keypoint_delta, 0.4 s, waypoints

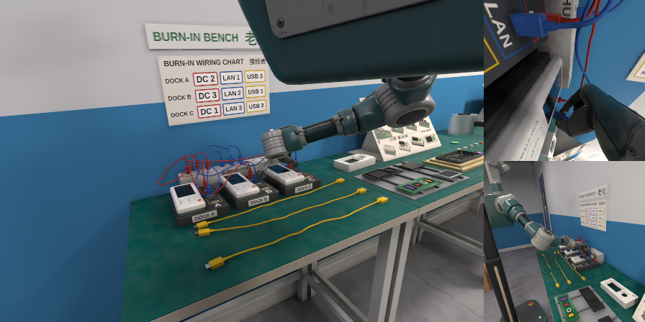R 176 274 797, 73 57 38, -40 -9 91, 3, tips 16 33 125, 16 56 126, 7 45 63, -10 43 56, -22 42 51. Base. Camera 345, -2 31 95, 100 7 0

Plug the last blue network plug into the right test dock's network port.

R515490502481522501482525492t501512497i502489496m500500500r500500500l500500500 B500500500
